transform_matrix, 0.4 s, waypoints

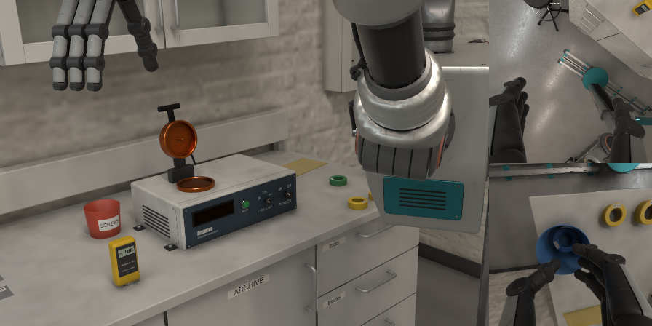R 227 -797 125, 5 9 -100, 48 87 10, 25, tips 0 -24 145, 23 12 146, 0 19 146, -23 12 146. L 382 452 568, 0 0 -100, 0 -100 0, 126, tips 0 76 145, 23 -74 147, 0 -74 147, -23 -74 147. Base. Camera -13 994 639, 38 -88 -29, -92 -38 -5
right matrix: -0.874 0.484 0.048 0.227 0.487 0.869 0.086 -0.797 0.000 0.098 -0.995 0.125; gripper: 0.025; thumb: 0.000 -0.024 0.145; index: 0.023 0.012 0.146; middle: 0.000 0.019 0.146; ring: -0.023 0.012 0.146
left matrix: 1.000 0.000 0.000 0.382 0.000 -1.000 0.000 0.452 0.000 0.000 -1.000 0.568; gripper: 0.126; thumb: 0.000 0.076 0.145; index: 0.023 -0.074 0.147; middle: 0.000 -0.074 0.147; ring: -0.023 -0.074 0.147
base: 0.000 0.000 0.000

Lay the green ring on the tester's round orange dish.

right matrix: -0.874 0.483 0.048 0.264 0.486 0.869 0.097 -0.789 0.005 0.108 -0.994 0.131; gripper: 0.066; thumb: 0.000 -0.044 0.145; index: 0.023 0.043 0.146; middle: 0.000 0.043 0.147; ring: -0.023 0.043 0.146
left matrix: 1.000 0.000 0.000 0.383 0.000 -1.000 0.000 0.453 0.000 0.000 -1.000 0.568
